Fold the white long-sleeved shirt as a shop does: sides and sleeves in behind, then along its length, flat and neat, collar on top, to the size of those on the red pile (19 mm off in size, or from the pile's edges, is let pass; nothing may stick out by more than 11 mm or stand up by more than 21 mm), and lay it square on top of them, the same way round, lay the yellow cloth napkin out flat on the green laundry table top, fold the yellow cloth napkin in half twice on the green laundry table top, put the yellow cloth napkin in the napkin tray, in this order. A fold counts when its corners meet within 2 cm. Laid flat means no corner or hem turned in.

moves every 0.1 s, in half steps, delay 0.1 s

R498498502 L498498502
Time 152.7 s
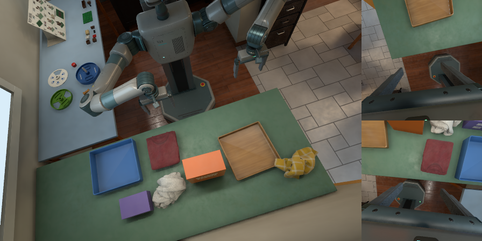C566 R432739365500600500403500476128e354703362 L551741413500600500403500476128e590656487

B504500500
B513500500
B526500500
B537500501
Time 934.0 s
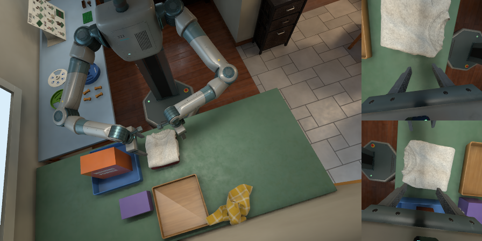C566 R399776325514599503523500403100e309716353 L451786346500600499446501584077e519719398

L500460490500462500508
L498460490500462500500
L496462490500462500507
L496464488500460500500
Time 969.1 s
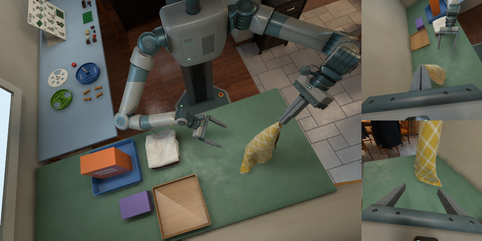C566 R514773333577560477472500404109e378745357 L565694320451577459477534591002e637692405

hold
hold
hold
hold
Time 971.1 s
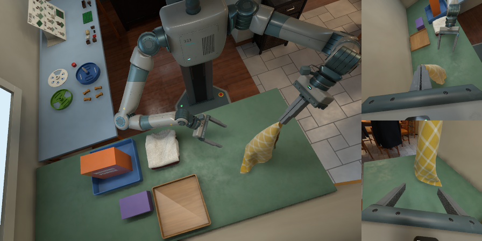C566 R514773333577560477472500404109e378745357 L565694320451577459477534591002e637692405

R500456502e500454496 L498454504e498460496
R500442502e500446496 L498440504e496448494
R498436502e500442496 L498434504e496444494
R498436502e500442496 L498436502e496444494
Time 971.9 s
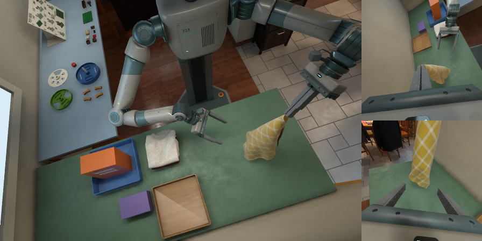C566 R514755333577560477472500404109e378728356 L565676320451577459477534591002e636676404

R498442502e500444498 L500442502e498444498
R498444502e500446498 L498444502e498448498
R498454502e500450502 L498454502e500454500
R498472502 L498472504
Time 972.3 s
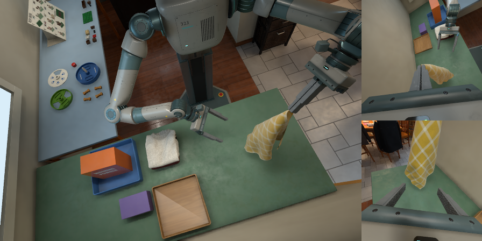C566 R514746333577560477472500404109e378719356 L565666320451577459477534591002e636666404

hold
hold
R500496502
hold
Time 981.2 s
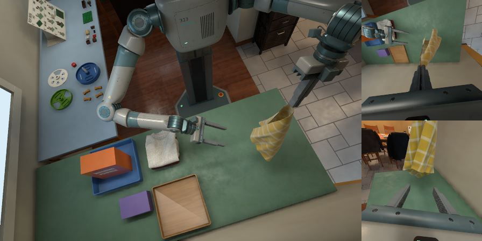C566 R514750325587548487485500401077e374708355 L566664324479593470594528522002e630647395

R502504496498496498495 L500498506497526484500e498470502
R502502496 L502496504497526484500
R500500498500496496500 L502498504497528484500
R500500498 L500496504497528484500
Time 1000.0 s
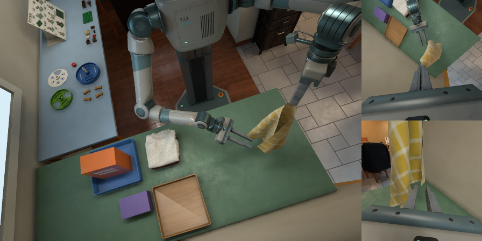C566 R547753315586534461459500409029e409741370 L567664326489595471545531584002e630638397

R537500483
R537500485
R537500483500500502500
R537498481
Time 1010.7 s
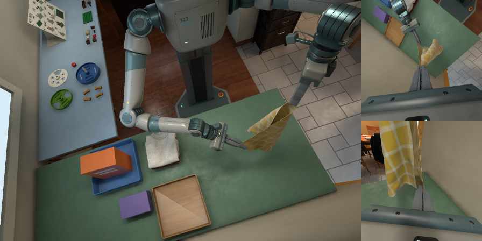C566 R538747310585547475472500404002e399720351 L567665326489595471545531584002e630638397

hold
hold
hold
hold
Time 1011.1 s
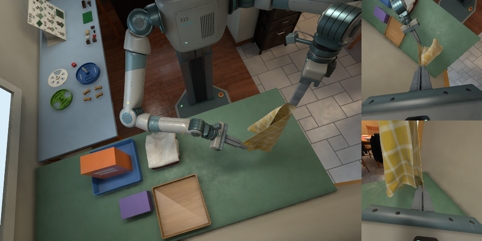C566 R538747310585547475472500404002e399720351 L567665326489595471545531584002e630638397

hold
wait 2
R494496502500498502500 L498498502500494502500
R488494500500498504500 L500498502500490504500
R478490499502496508500e487462475 L502500502502482508500
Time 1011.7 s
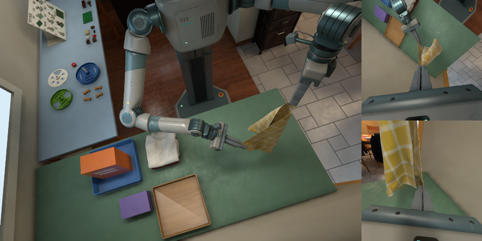C566 R538747310584547475472499404002e399720350 L567665326489595471543531585002e630638397

R472486499502494510500 L502500502504474510500
R464482499504492512500 L502502502504466512500
R460478496504492512500 L502504502505464514500
R458476496504492512500 L502506502505464516500
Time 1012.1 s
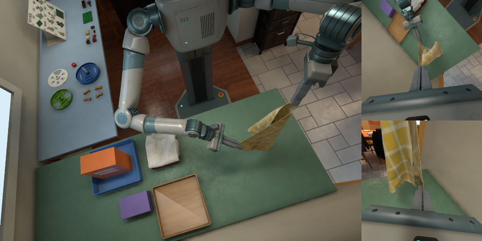C566 R533745310582553478475499403002e396713347 L568665326488595471527531591002e631638397

R460474498504492512500 L502506500503464516500e506504508
R462474499503490514500 L502508500503462516500
R462474497503490514500 L502508502503462514500
R462472497503490514500 L504508502505464514500
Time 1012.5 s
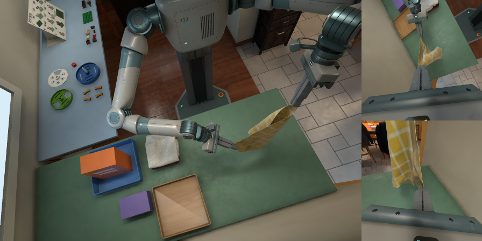C566 R526741309579559483480499402002e391704343 L568667325485594470503530595002e632639399

R462474499504492512500 L504510500505464514500
R462472499504492512500 L504510498505464516500
R464470499503492514500 L502508500505462516500
R462466497501492514500 L502508500505464516500
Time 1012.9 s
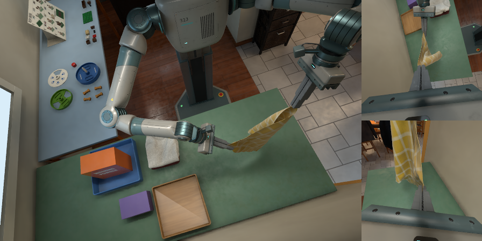C566 R520737308575565488484500401002e388696340 L569669325483594470479526594002e633641401

R462466495501492516500 L504508500505464516500
R462466493501492516500 L506510500505464516500
R464464491501492516500 L508510500505464516500
R464462491501492514500 L508512500505464516500
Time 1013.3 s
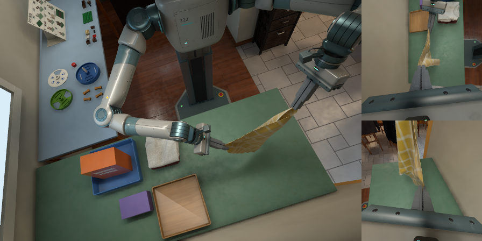C566 R513731306569572492489499401002e386688338 L570671325481593469456520588002e635643403

R462462491501492514500 L506514500507464514500
R462460491501492516500 L506516500507464514500
R462460493501492516500e502452488 L504516500507462516500e506508510
R464460493501492516500 L506516500505462516500
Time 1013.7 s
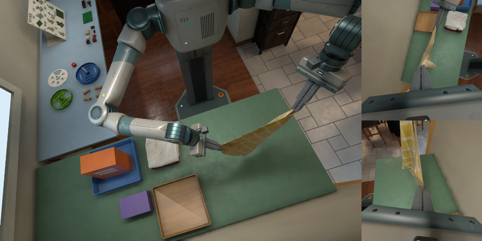C566 R507725304562578496494499400002e385681336 L572673324479593469437511576002e636645404

R466462495501492516500 L508516500505464516500
R470464497499492516500 L508516500505464516500
R474464497499492516500 L508516500507464516500
R476466497493492516500 L508516500507464516500
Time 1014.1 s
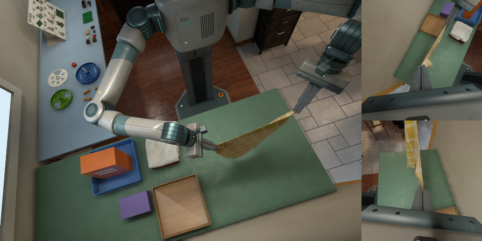C566 R502718303555584499499499400002e385673334 L573677324477592467420502560002e638647407

R478466497489490514500 L506516500507464514500
R478466499485490513500 L506516498507464514500
R480464499485490515500 L506516498507464514500
R480462497485490515500 L506518498507464516500
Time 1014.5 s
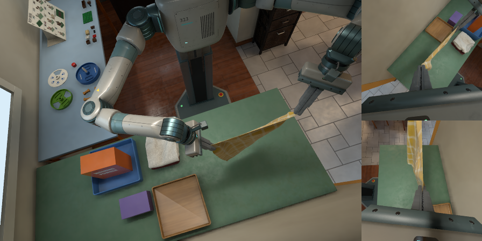C566 R498713302548588496504493400002e386667333 L575680323476591466409491541002e639649409

R482462495485490515500 L508518498507464516500
R484464495483488515500 L508518498507464514500
R486464497483488515500 L506516498507464514500
R486468497485490515500 L504516500509464514500
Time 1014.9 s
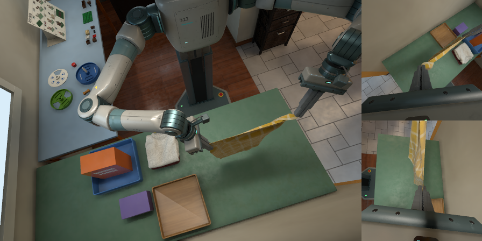C566 R495706301540591491512485402002e387660331 L576683322475590465404481520002e640651411

R484470497485490513500 L504516500509464516500
R486474499485490513500 L504516500507464516500e504504508
R488474500483490513500 L504514500507464514500
R492476500487494514500 L502512502507464514500
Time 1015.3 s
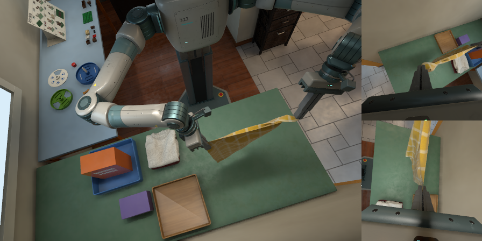C566 R493702300533593485519477405002e389655331 L577687322474590464404471498002e641653412

R494474500490496512500 L502512502507462514500
R496476500492500510500 L500510500507462516500
R498478500492502508500 L500508500507464516500
R496480500492502506500 L500506500507464516500
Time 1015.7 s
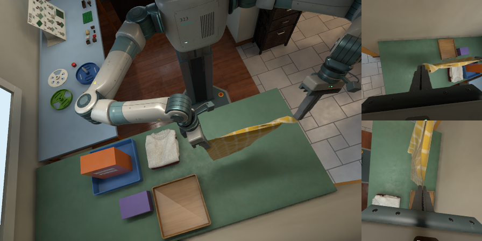C566 R493698300527594479523473407002e392650330 L578689322474589463411463475002e642653414

R494480498494502506500 L500506500505464516500
R494480498494502506500 L500506500505464516500
R494480500494502508500 L500506500507464516500
R494484500494502508500e512478498 L500506500507464516500
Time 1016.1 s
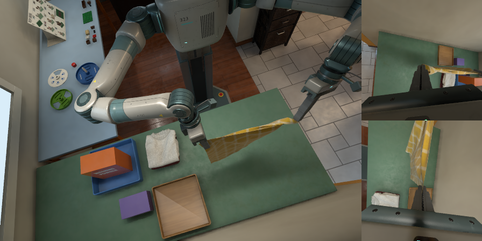C566 R492694299523594475523470407002e394647329 L578690321473588460422456455002e642655415

R496486502494502506500 L500506500507464514500e500504500
R496488502494502506500 L500504500507464514500
R494488502494502506500 L498500500505466514500
R494494502494502506500 L498502502504474512500
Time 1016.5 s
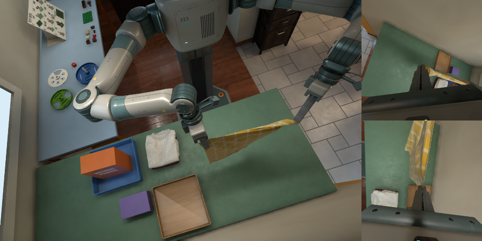C566 R492692299519594471523468408002e395643329 L578692321474587459439452437002e643656416

R496494502 L498500502504482508500
L498500502502490504500
hold
hold
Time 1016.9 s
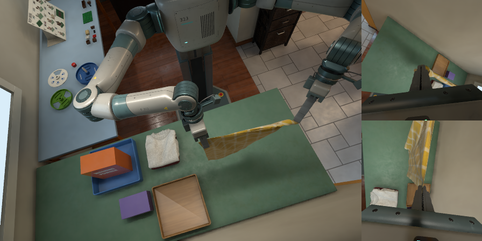C566 R492692299516594469523466409002e397642329 L578692321474587457448450430002e643656417

hold
hold
hold
hold
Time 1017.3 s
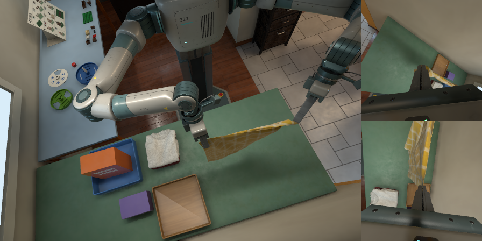C566 R492692299516594469523466409002e397642329 L578692321474587457448450430002e643656417

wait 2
L498496502500502498500
L498496502498504498500
L498498502496510494500
L500498502494516492500
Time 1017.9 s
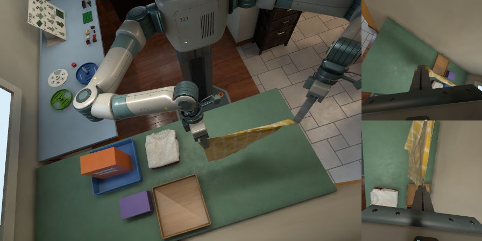C566 R492692299516594469523466409002e397642329 L578692321474587457447450431002e643656417

L500498502494522488500
L498498502493526486500
L498498504491532484500
L498498504489538482500
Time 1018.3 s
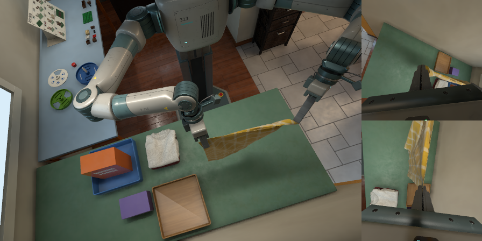C566 R492692299516594469523466409002e397642329 L578692321474587457435452442002e643656417

L498498504487544477500
L498498502485550475500
L498498502483556471500
L498498502481560469500e500494498
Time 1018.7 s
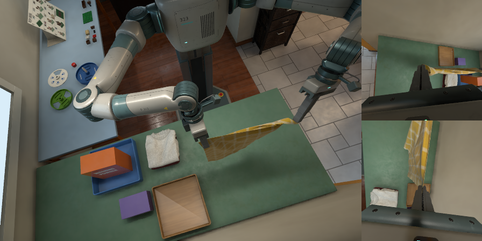C566 R492692299516594469523466409002e397642329 L578692321474587457416458466002e643657417

L500498502481564467500
L500498504479568465500
L500496504479572463500
L498498504477574461500
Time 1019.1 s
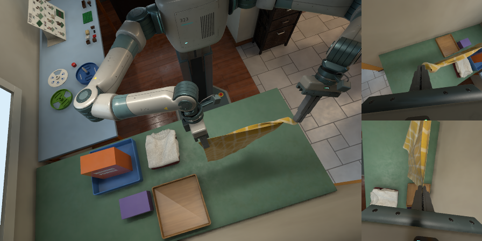C566 R492692299516594469523466409002e397642329 L578692321474587457404474507002e643656417

L498498504475578461500
L500500504476582459500
L502498504476584457500
L500498502474584455500e498496494
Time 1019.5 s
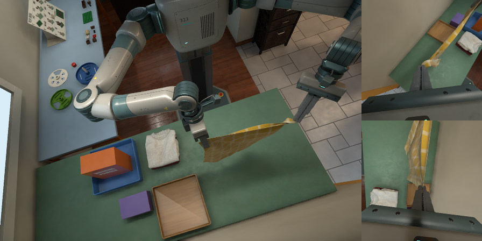C566 R492692299516594469523466409002e397642329 L578692321474586457415501553002e643656417

L498498500474586455500
L498498500474588455500
L498498502474588455500
L498496502474588457500
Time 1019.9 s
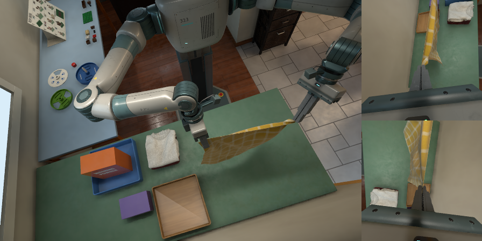C566 R492692299516594469523466409002e397642329 L578692321474587457457530585002e643656417

L498496504474588457500e500498498
L500496504474588457500
L500498504474586457500
L498498504474584457500
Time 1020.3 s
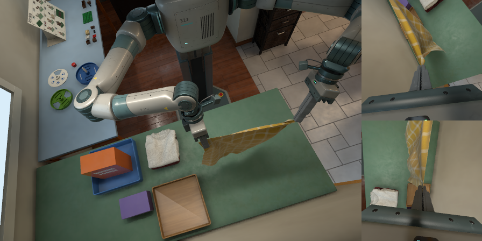C566 R492692299516594469523466409002e397642329 L578692321474586457514548587002e643656417

L496498502474582459500
L496498502475580461500
L498498502477576461500e498496494
L498500502477572463500
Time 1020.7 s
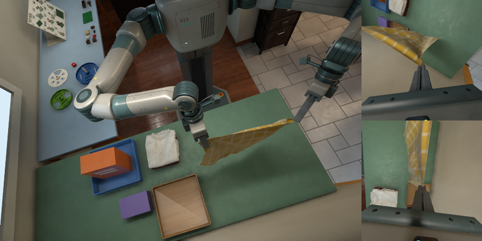C566 R492692299516594469523466409002e397642329 L578692321474586457564549559002e643656417

L498498502479568465500
L498498502481564467500
L498498502481560469500
L498498502483556471500
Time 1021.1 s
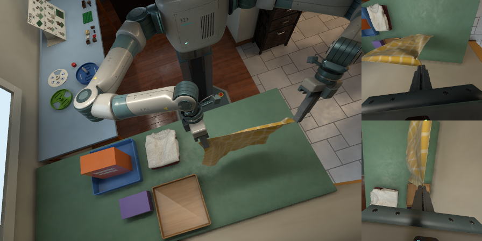C566 R492692299516594469523466409002e397642329 L578692321474586457590538522002e643655417

L498498502485550475500
L498496502487546477500
L498498502489540480500
L498498502489534484500e498496496
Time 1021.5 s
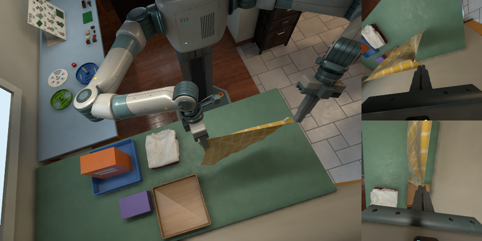C566 R492692299516594469523466409002e397642329 L578692321474586457596524490002e643656417

L498498502491528486500
L498496504492522490500
L498498504496516492500
L498498504498510494500
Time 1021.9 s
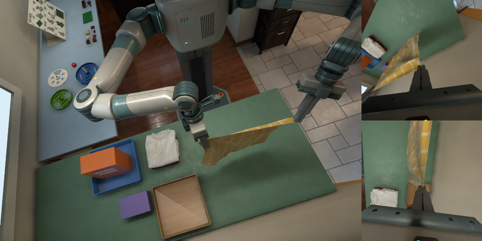C566 R492692299516594469523466409002e397642329 L578692321473586457595516473002e643655417

L498498502
hold
hold
hold
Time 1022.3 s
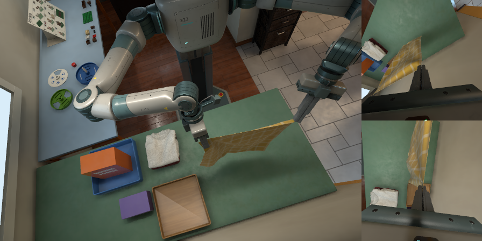C566 R492692299516594469523466409002e397642329 L578693321474587457594514470002e643655417

hold
hold
hold
hold
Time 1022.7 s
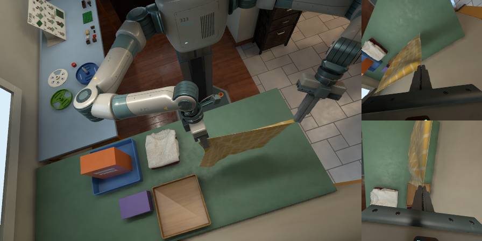C566 R492692299516594469523466409002e397642329 L578692321474587457594514470002e643655417

hold
hold
hold
hold
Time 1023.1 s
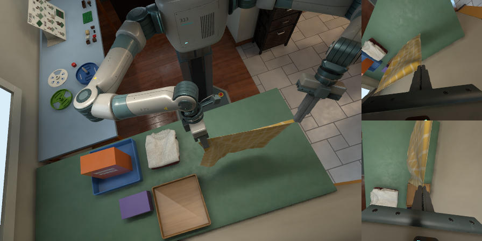C566 R492692299516594469523466409002e397642329 L578692321474587457594514470002e643655417

hold
hold
hold
hold
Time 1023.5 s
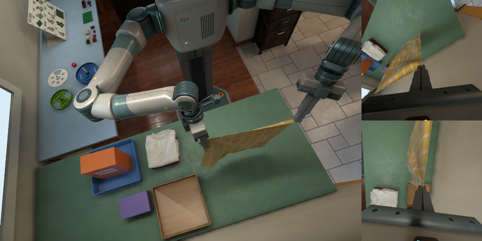C566 R492692299516594469523466409002e397642329 L578692321474587457594514470002e643655417

hold
hold
hold
hold
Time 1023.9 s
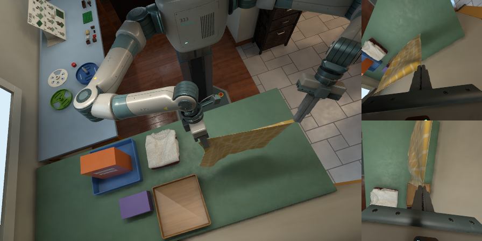C566 R492692299516594469523466409002e397642329 L578692321474587457594514470002e643655417

hold
hold
hold
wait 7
Le500494498
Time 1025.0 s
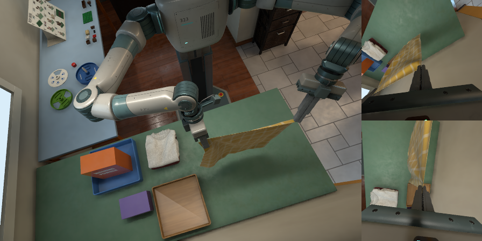C566 R492692299516594469523466409002e397642329 L578692321474587457594514470002e643655417

Le502482502
Le500474502
Le500472506
R500498496498500500500 L500498496498500500500e498478498
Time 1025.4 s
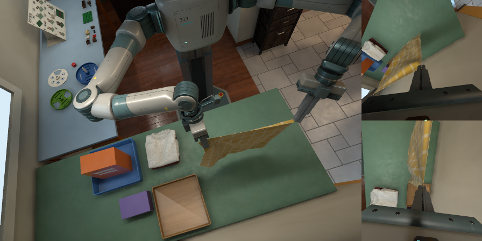C566 R492692299516594469523466409002e397642329 L578693321474587457594514470002e643653418

R502498488496500500500 L504498488
R509504472492500498500 L511502472
R516508459488500496500 L518508459498498498500
R518514447484500495500 L520512447496498498500
